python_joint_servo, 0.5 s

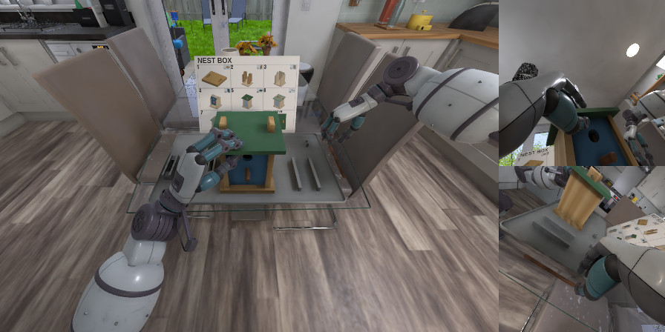R joints 109 55 -69 79 115 -78 -71, 800 -325 57, 4 3 -100, -1 100 3, 23, tips 22 36 153, 30 79 155, 6 80 154. L joints 31 21 -11 133 136 -21 -99, 580 34 191, 65 -76 0, 0 0 -100, 21, tips 22 -37 153, 30 -78 155, 6 -78 155. Torso joints 280. Base. Head 0 46. Camera 259 0 470, 70 0 -72, 0 -100 0
right.servo_j([1.899, 0.955, -1.207, 1.384, 2.001, -1.369, -1.246])
right.gripper.move(0.023)
right.move_thumb(0.022, 0.036, 0.153)
right.move_index(0.030, 0.079, 0.155)
right.move_middle(0.006, 0.080, 0.154)
left.servo_j([0.535, 0.363, -0.189, 2.321, 2.370, -0.360, -1.735])
left.gripper.move(0.021)
left.move_thumb(0.022, -0.037, 0.153)
left.move_index(0.030, -0.078, 0.155)
left.move_middle(0.006, -0.078, 0.155)
torso.move(0.280)
base.move(0.000, 0.000, 0.000)
head.move(0.001, 0.802)

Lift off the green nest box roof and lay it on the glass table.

right.servo_j([1.964, 1.073, -1.189, 1.577, 2.048, -1.400, -1.122])
right.gripper.move(0.022)
right.move_thumb(0.021, 0.036, 0.153)
right.move_index(0.030, 0.080, 0.155)
right.move_middle(0.006, 0.080, 0.155)
left.servo_j([0.537, 0.365, -0.190, 2.321, 2.369, -0.358, -1.733])
left.gripper.move(0.005)
left.move_thumb(0.022, -0.043, 0.153)
left.move_index(0.030, -0.067, 0.155)
left.move_middle(0.006, -0.068, 0.155)
